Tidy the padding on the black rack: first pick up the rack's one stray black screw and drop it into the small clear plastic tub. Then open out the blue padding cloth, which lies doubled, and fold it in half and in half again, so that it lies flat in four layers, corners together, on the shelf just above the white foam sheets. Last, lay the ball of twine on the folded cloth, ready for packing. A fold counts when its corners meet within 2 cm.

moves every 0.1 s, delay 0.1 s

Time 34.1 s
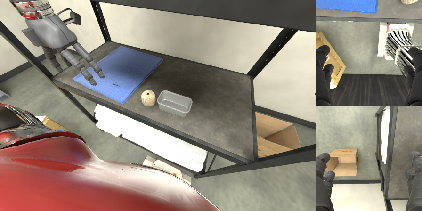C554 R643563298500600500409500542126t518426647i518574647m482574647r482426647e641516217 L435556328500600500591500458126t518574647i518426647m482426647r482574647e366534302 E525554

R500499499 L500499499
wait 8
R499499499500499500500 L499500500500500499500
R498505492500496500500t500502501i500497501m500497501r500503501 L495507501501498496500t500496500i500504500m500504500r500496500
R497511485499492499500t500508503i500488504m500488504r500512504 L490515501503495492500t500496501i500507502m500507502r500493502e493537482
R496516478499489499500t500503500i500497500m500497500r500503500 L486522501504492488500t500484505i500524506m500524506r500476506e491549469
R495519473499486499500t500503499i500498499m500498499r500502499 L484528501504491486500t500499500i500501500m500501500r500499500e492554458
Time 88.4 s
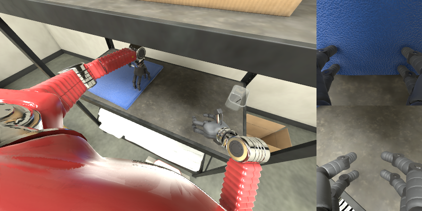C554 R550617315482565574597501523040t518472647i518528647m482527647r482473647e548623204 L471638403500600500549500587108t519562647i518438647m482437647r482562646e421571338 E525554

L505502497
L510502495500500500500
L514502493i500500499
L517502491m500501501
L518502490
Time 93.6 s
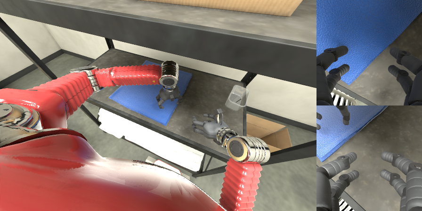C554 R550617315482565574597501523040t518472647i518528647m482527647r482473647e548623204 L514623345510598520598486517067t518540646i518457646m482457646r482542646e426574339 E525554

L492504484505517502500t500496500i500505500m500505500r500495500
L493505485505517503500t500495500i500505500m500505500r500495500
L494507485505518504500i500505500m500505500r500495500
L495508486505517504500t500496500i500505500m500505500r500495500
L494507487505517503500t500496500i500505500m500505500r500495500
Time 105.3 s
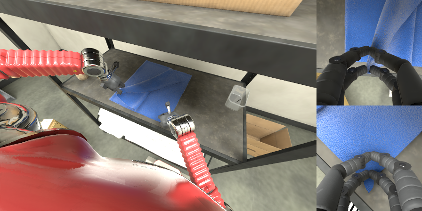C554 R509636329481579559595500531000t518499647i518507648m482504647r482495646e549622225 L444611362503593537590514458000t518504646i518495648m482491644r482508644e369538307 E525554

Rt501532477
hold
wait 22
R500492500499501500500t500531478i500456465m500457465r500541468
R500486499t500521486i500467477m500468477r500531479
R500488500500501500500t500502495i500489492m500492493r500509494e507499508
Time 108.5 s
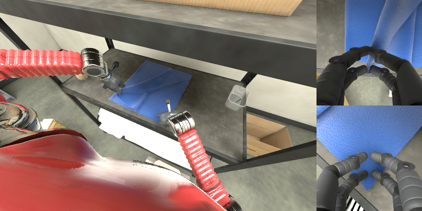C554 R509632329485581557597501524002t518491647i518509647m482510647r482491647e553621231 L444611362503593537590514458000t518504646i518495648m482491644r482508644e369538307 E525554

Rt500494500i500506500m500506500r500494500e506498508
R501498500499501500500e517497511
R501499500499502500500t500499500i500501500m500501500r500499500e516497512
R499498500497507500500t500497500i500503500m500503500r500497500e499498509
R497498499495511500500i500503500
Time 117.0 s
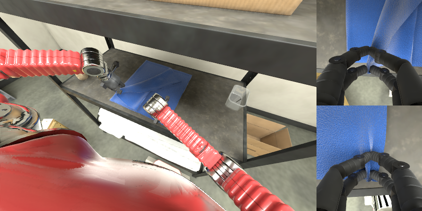C554 R506636329516594532589500454000t518498647i518506649m482507646r482489647e556608261 L444610362503593537590514458000t518504646i518495648m482491644r482508644e369538307 E525554

Le501500500
Le500501500
Le500501500
Re501500500 L500498500e499513496
Le499551486
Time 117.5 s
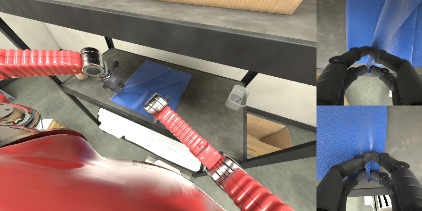C554 R506636329516594532589500454000t518498647i518506649m482506646r482489647e556608261 L444610362503593537590514458000t518504646i518495648m482491644r482508644e369538307 E525554

Le509607471
Le519636461
Le521640452
Le524634444
Le526619441
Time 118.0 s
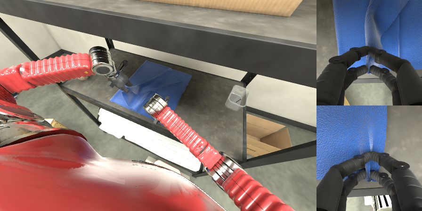C555 R506637329516594531589500454000t518498647i518506649m482506646r482489647e556608261 L455609363508592539585514449000t518504646i518495648m482491644r482508644e375563308 E525554

Le530603444
Le528574457
hold
hold
hold
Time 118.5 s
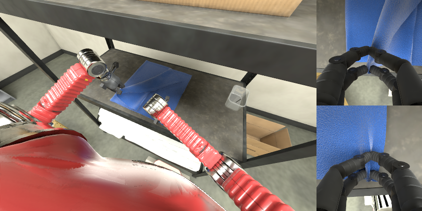C554 R506637329516594532589500454000t518498647i518506649m482506646r482489647e556608261 L444611362504593537590513458000t518504646i518495648m482491644r482508644e384591293 E525554

hold
hold
hold
hold
hold
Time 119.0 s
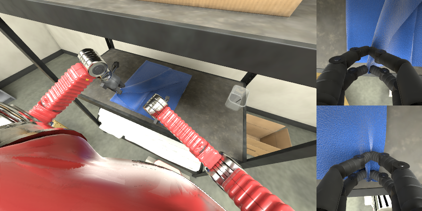C554 R506637329516594532589500454000t518498647i518506649m482506646r482489647e556608261 L444611362503593537590514458000t518504646i518495648m482491644r482508644e384591294 E525554

hold
R501496499501497503500 L493499502501500500500e492493497
R502492498503494507500 L487499504502500500500e483485493
R502487498504491510500 L482498505503500499500e484487488
R502485498504490512500 L480498505503500499500
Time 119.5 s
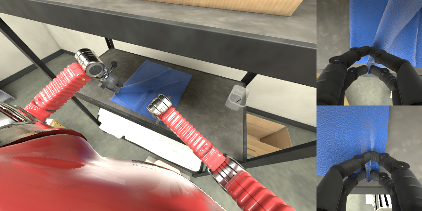C554 R507634329505593536592510461000t518498647i518506649m482506646r482489647e561609258 L439611363504592539590514458000t518504646i518495648m482491644r482508644e379586291 E525554

R503484498504489514500 L479499506503499499500
R503484497504489514500 L479499507503499499500
R502483498504489513500 L479498507503499499500
R502484498504489513500 L478498506503500500500
R502484497504489513500 L476498507503499500500
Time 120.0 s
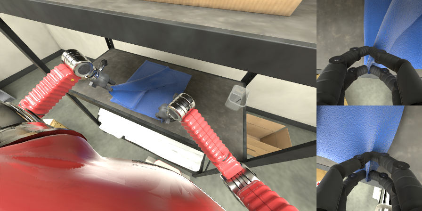C554 R507626328475588540592535482000t518498647i518506649m482506646r482488647e572612251 L428610367505590544590514460000t518504646i518495648m482491644r482508644e375586282 E525554

R501483496505489513500 L475497506504499499500
R499481494507490512500e518502486 L470494506504499499500e499505481
R497479491509490512500 L463492506504498500500e499504481
R496478490510490512500m500460469r500546466 L459490506505498501500e498502482
R496478489510491511500 L457489505505498501500e498501483
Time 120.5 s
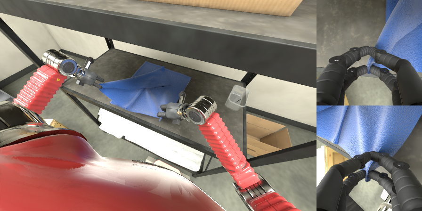C554 R505616325448573544583556505000t518498647i518506649m482505645r482488648e580613243 L410608371505586551592516463000t518504646i518495648m482491644r482508644e374587273 E525554

R495477489510491511500 L457489505505498501500
R495477489510490511500 L457489505505498501500
R495478489510490511500 L457489505504497500500
R494478489511491511500m500461470 L456488506505497500500
R494477489511492511500 L457487505505498501500r500464475
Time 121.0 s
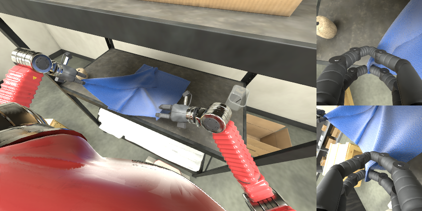C554 R502603319428552546568567530000t518498647i518506649m482505645r482488648e585614235 L387602375503582558593519468000t518504646i518495648m482491644r482507644e373587267 E525554

R494476489512492511500 L457484503505498501500
R495476488512493511500 L459480501506497501500e500500496
R494475488513495510500 L460478499506497501500e501501497
R493473487515496510500 L461474497507498501500
R492473486515497510500m500462471 L462472495507498501500
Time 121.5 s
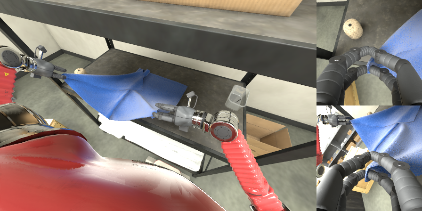C554 R498590313415526546550568553000t518498647i518506649m482504644r482487648e587616227 L365592376500575566594523474000t518504646i518495648m482491644r482507644e373586265 E525554

R493473486515498510500 L463471494507497501500r500465475
R493473487515499509500 L464470495507497501500
R493474488515499509500 L465470495506498501500
R493474487515498510500 L464470494506498501500
R493474487514498510500 L465470494507497501500
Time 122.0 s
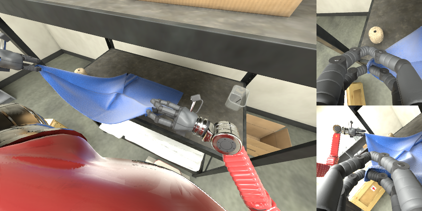C554 R495575306412498547537559572000t518498647i518506649m482504644r482487648e586618220 L345576373496566575594527481000t518504646i518495648m482491644r482507644e370582265 E525554

R493473488515499509500m500463472r500547465 L465469495507497501500
R493471488515499509500 L466468495507498502500
R493468488516499509500 L467465495508498502500
R494464490516501509500 L471462495508498501500
R495460491515502509500 L475458496508498501500e494487513
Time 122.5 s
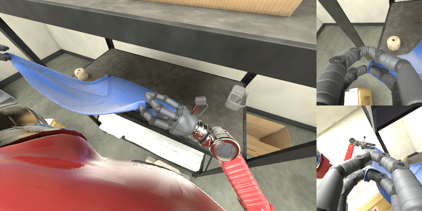C554 R491559300414471542529541586000t518498647i518506649m482503643r482487648e584618219 L328558371492555583594531488000t518504646i518495648m482491644r482507644e367577269 E525554

R495456492515503508500 L479454496508498502500e494486514
R496453494515503507500 L482452497509498502500
R497451495516504508500m500464473 L485450497509498502500
R497452495515505508500 L486451497508498501500m500536475
R497452494514505507500 L487451497508498501500
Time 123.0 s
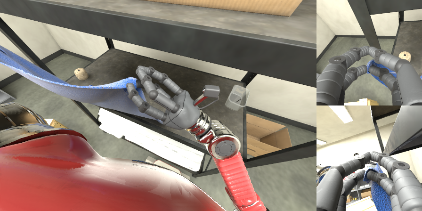C554 R489533297423448536530520593000t518498647i518506649m482502643r482487649e573620230 L318532369489542590594534496000t518504646i518495648m482491644r482507644e364567276 E525554

R497454495514504506500 L487453498509498502500
R498461496512503506500 L489460498508498502500
R499473497508502504500 L493472499505499501500
R499484498505502502500r500548464 L496483499
R500493499502501501500m500465474
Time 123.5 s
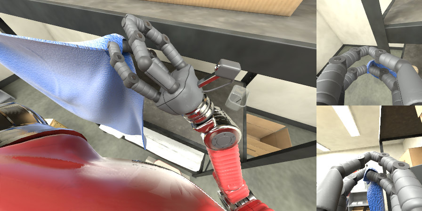C554 R488516295429436530534506594000t518498647i518506649m482502643r482486649e565618240 L313515369487532594593536501000t518504646i518495648m482491644r482507643e362559281 E525554

R500498499
hold
hold
hold
hold
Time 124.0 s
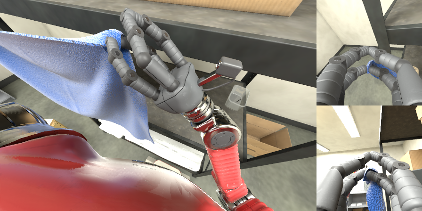C554 R488516295429436530534506594000t518498647i518506649m482502643r482486649e564618240 L313515369486532594593536501000t518504646i518495648m482491644r482507643e362559281 E525554

hold
hold
hold
hold
hold
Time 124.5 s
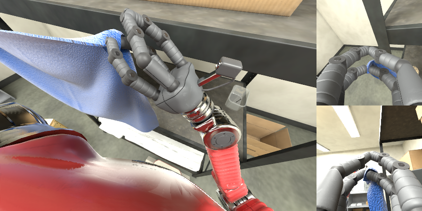C554 R488516295429436530534506594000t518498647i518506649m482502643r482486649e565618240 L313515369486532594593536501000t518504646i518495648m482491644r482507643e362559281 E525554

hold
hold
hold
hold
hold
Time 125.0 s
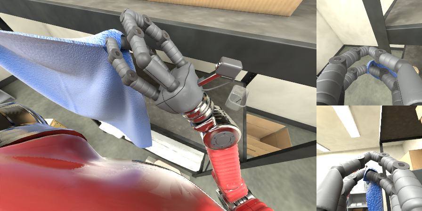C554 R488516295429436530534506594000t518498647i518506649m482502643r482486649e565618240 L313515369486532594593536501000t518504646i518495648m482491644r482507643e362559281 E525554

hold
hold
hold
hold
hold
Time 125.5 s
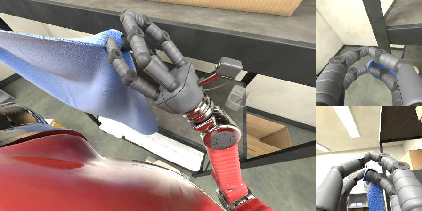C554 R488516295429436530534506594000t518498647i518506649m482502643r482486649e565618240 L313515369486532594593536501000t518504646i518495648m482491644r482507643e362559281 E525554

hold
hold
hold
hold
hold
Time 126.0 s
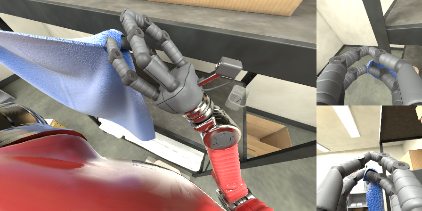C554 R488516295429436530534506594000t518498647i518506649m482502643r482486649e565618240 L313515369486532594593536501000t518504646i518495648m482491644r482507643e362559281 E525554

hold
hold
hold
hold
hold
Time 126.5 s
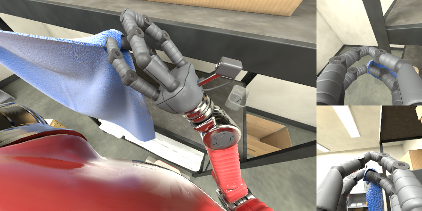C554 R488516295429436530534506594000t518498647i518506649m482502643r482486649e565618240 L313515369486532594593536501000t518504646i518495648m482491644r482507643e362559281 E525554

hold
hold
hold
hold
hold
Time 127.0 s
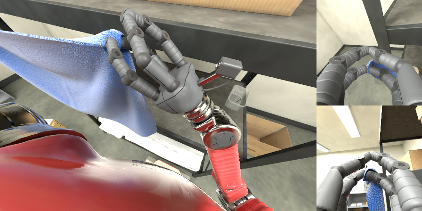C554 R488516295429436530534506594000t518498647i518506649m482501643r482486649e565618240 L313515369486532594593536501000t518504646i518495648m482490644r482507643e362559281 E525554

hold
hold
hold
hold
hold
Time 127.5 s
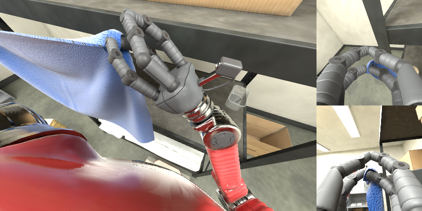C554 R488516295429436530534506594000t518498647i518506649m482501643r482486649e565618240 L313515369486532594593536501000t518504646i518495648m482490644r482507643e362559281 E525554

hold
hold
hold
hold
hold
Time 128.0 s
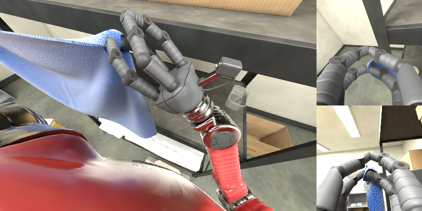C554 R488516295429436530534506594000t518498647i518506649m482501643r482486649e565618240 L313515369486532594593536501000t518504646i518495648m482490644r482507643e362559281 E525554

hold
hold
hold
hold
hold
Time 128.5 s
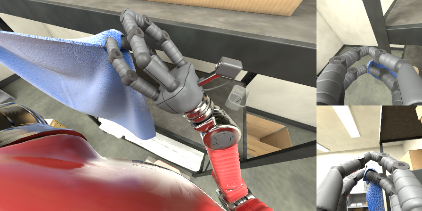C554 R488516295429436530534506594000t518498647i518506649m482501642r482486649e565618240 L313515369486532594593536501000t518504646i518495648m482490644r482506643e362559281 E525554

hold
hold
hold
hold
hold
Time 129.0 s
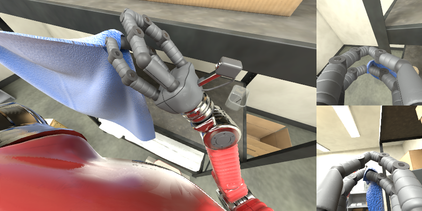C554 R488516295429436530534506594000t518498647i518506649m482501643r482486649e565618240 L313515369486532594593536501000t518504646i518495648m482490644r482506643e362559281 E525554

hold
hold
hold
hold
hold
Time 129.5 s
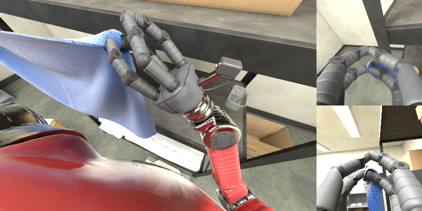C554 R488516295429436530534506594000t518498647i518506649m482501643r482486649e565618240 L313515369486532594593536501000t518504646i518495648m482490644r482506643e362559281 E525554

hold
hold
hold
hold
hold
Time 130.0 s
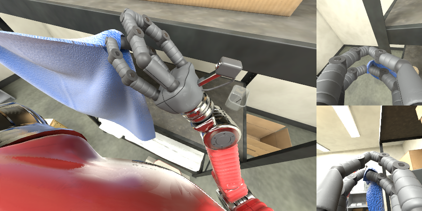C554 R488516295429436530534506594000t518498647i518506649m482501643r482486649e565618240 L313515369486532594593536501000t518504646i518495648m482490644r482506643e362559281 E525554

hold
hold
hold
hold
R502512500496499498500 L502512500499500500500
